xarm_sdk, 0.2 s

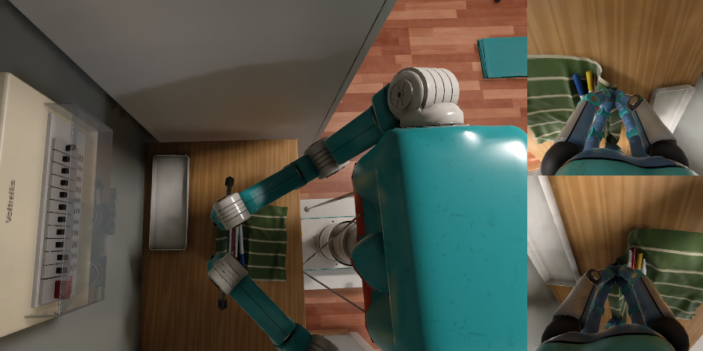R 450 -103 81, 20 -2 -98, -62 77 -14, 3, tips 0 -6 125, 7 0 125, 0 10 124, -6 0 125. L 463 37 80, 20 -2 -98, 74 66 13, 2, tips 0 6 125, 8 0 125, 0 -9 125, -9 0 126. Base. Camera 337 -31 1111, -1 -18 -98, -100 5 0
right.set_servo_cartesian([450.1, -103.0, 81.4, -171.8, 8.3, -140.0])
right.set_gripper_position(17)
right.move_thumb(0.0, -6.4, 125.0)
right.move_index(6.7, 0.0, 125.1)
right.move_middle(0.0, 9.6, 123.9)
right.move_ring(-6.5, 0.0, 124.8)
left.set_servo_cartesian([463.1, 36.8, 80.4, 172.2, 8.5, 130.9])
left.set_gripper_position(10)
left.move_thumb(0.0, 5.6, 125.2)
left.move_index(7.8, 0.0, 124.6)
left.move_middle(0.0, -9.3, 124.5)
left.move_ring(-8.6, 0.0, 125.8)
base.move(0.0, 0.0, 0.0)

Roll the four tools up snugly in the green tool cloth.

right.set_servo_cartesian([443.7, -103.7, 84.7, -171.7, 8.4, -140.0])
right.set_gripper_position(0)
right.move_thumb(0.0, 1.4, 121.3)
right.move_index(-3.8, 0.0, 119.8)
right.move_middle(0.0, 0.7, 119.9)
right.move_ring(2.9, 0.0, 119.8)
left.set_servo_cartesian([456.8, 37.2, 83.6, 171.7, 8.7, 130.8])
left.set_gripper_position(0)
left.move_thumb(0.0, -3.3, 120.7)
left.move_index(-2.4, 0.0, 119.2)
left.move_middle(0.0, 1.1, 119.1)
left.move_ring(3.0, 0.0, 119.5)
base.move(0.1, 0.0, 0.0)
